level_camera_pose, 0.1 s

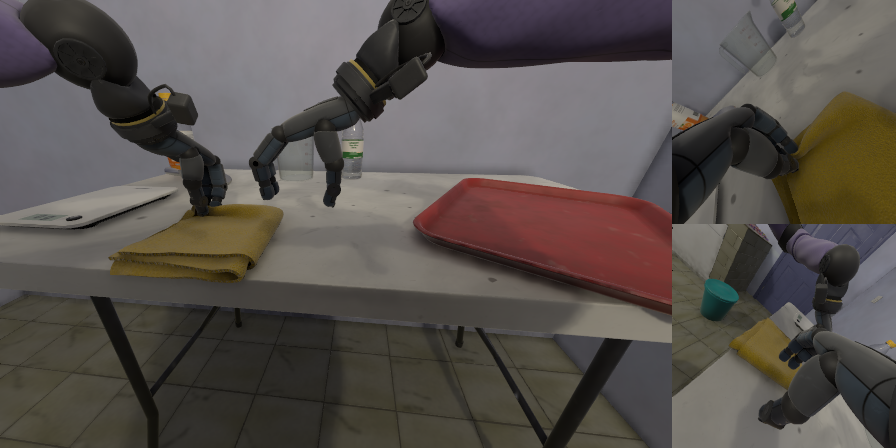R -46 79 276, -14 99 1, -99 -14 8, 60, tips 17 2 105, 26 78 107, 7 78 107. L -207 118 340, -1 100 -7, -9 -7 -99, 2, tips 17 -30 107, 26 -47 108, 7 -47 108. Head 6 24. Camera 156, 0 41 91, 100 0 0
R489520319486599501401486508060t500500500i500500500m500500500 L448530335499600493491493401002t500500500i500500500m500500500 E500500

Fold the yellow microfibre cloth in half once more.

Rt499500500 L448529335499600493491493401000t502475491i500513493m500509496
